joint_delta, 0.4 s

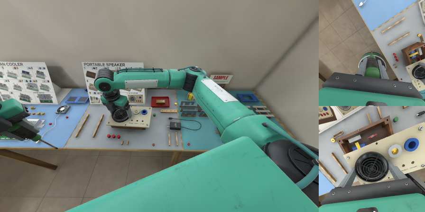R joints 81 12 -81 98 82 -98 -60, 520 49 160, -1 -1 -100, -58 -81 1, 95. L joints 91 71 -74 126 98 -104 82, 446 344 272, 3 2 -100, 45 -89 -1, 29. Torso joints 626. Base. Head -20 49. Camera 129 -25 612, 62 -23 -75, -34 -94 0

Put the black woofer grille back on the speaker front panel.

R506459485386487525430491 L501500501501501499501471 B500500500 E500500
